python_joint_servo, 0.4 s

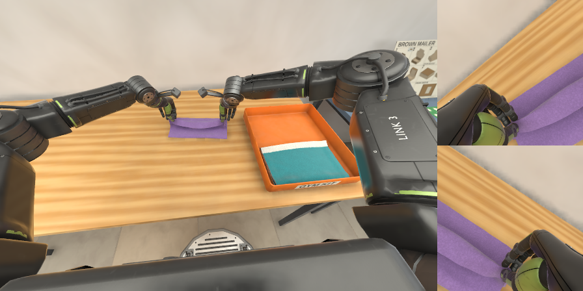R joints 103 20 -118 83 72 -53 81, 602 -70 74, -6 9 -99, 99 -9 -7, 0, tips 17 41 123, 21 57 126, 4 55 125, -12 50 122, -27 52 109. L joints 89 35 -98 79 70 -54 47, 625 159 74, -7 -7 -100, -99 12 7, 1, tips 16 -42 123, 21 -59 125, 4 -58 125, -12 -53 121, -27 -55 109. Torso joints 365. Base. Head -5 52. Camera 99 -6 527, 61 -6 -79, -9 -100 0
right.servo_j([1.790, 0.351, -2.068, 1.444, 1.248, -0.920, 1.410])
right.gripper.move(0.000)
right.move_thumb(0.017, 0.041, 0.123)
right.move_index(0.021, 0.057, 0.126)
right.move_middle(0.004, 0.055, 0.125)
right.move_ring(-0.012, 0.050, 0.122)
right.move_little(-0.027, 0.052, 0.109)
left.servo_j([1.556, 0.610, -1.705, 1.374, 1.226, -0.942, 0.816])
left.gripper.move(0.001)
left.move_thumb(0.016, -0.042, 0.123)
left.move_index(0.021, -0.059, 0.125)
left.move_middle(0.004, -0.058, 0.125)
left.move_ring(-0.012, -0.053, 0.121)
left.move_little(-0.027, -0.055, 0.109)
torso.move(0.365)
base.move(0.000, 0.000, 0.000)
head.move(-0.089, 0.906)

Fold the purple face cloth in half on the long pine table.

right.servo_j([1.764, 0.328, -2.096, 1.391, 1.220, -0.873, 1.417])
right.move_thumb(0.018, 0.058, 0.116)
right.move_index(0.020, 0.044, 0.121)
right.move_middle(0.005, 0.051, 0.123)
left.servo_j([1.524, 0.579, -1.705, 1.312, 1.205, -0.894, 0.804])
left.gripper.move(0.000)
left.move_thumb(0.017, -0.056, 0.117)
left.move_index(0.020, -0.048, 0.121)
left.move_middle(0.004, -0.053, 0.123)
